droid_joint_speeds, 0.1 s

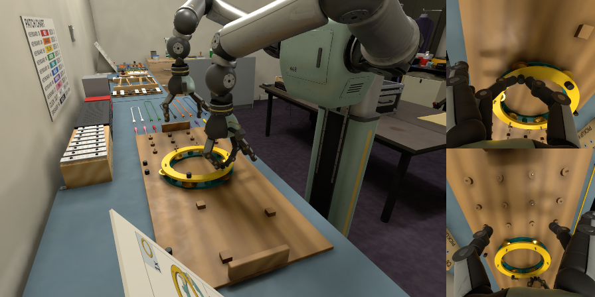R joints 122 35 -121 110 -71 20 -14, 506 -192 938, 0 0 -100, -100 9 0, 100, tips 0 -60 145, 23 100 131, 0 58 147, -23 103 129. L joints 113 24 -116 108 -68 16 -6, 491 106 886, -2 1 -100, 100 3 -2, 12, tips 0 17 144, 23 -90 139, 0 -13 145, -23 -90 139. Torso joints 660. Base. Camera 769 685 1239, -39 -81 -43, -90 44 0

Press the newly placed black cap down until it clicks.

[0.00, 0.00, 0.00, 0.00, 0.00, 0.00, 0.00, 0.20, 0.000, 0.000, 0.000, 0.000, 0.000, 0.000, 0.000, 0.000, 0.000, 0.000, 0.000, 0.000, 0.06, 0.03, 0.03, 0.02, -0.04, 0.05, -0.01, 0.86, 0.000, -0.023, -0.006, 0.000, -0.002, -0.013, 0.000, 0.000, 0.000, 0.000, -0.020, -0.014, 0.000, 0.000, 0.000, 0.00]
